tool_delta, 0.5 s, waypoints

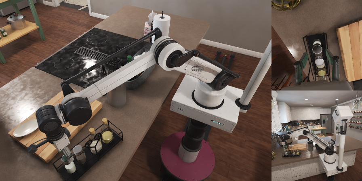R -307 804 437, 0 100 0, -75 0 67, 65. Camera 1882, 0 69 72, 100 0 0

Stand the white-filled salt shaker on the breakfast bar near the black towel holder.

R500500514500500500499
